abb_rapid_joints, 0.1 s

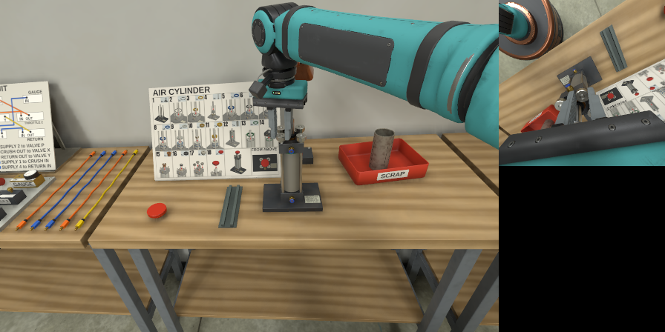R joints -19 -6 94 0 92 50, 561 168 226, 0 0 -100, 51 86 0, 23. Base. Camera -18 317 539, 83 -10 -56, -17 -98 -9
MoveAbsJ [-18.5,-6.4,94.2,0.1,91.9,49.5], vmax, fine, tool0;
g_MoveTo 22.6;
Set_base [0.0,0.0,0.0];

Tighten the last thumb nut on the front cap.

MoveAbsJ [-18.7,-6.1,94.0,0.1,91.9,87.0], vmax, fine, tool0;
g_MoveTo 18.2;
